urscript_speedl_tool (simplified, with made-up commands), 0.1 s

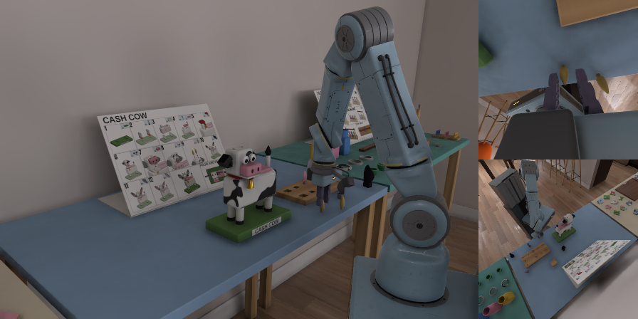R 243 425 1086, 0 100 0, 67 0 75, 25. Base. Camera 461, 0 27 96, 100 -2 0

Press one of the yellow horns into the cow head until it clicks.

speedl(in_tool([-0.001, 0.002, 0.022, 0.00, 0.00, 0.00]), a=5)
rq_move(166)
set_base([0.000, 0.000, 0.00])
